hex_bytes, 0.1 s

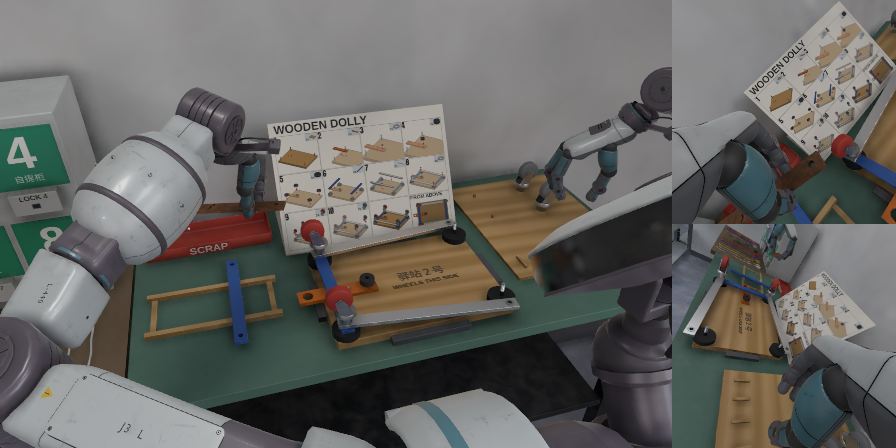R 493 607 978, 0 100 0, -96 0 27, 39, tips 21 28 153, 30 87 155, 6 87 154. L -179 561 889, -5 100 0, -10 0 -99, 19, tips 21 -37 153, 30 -76 155, 6 -77 154. Base. Camera 771, -1 57 82, 100 3 0

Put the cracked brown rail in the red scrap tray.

800800800800800800ACF80080080080080080080080080078478E8287F97FB783F75800800800800800800800800800800800800
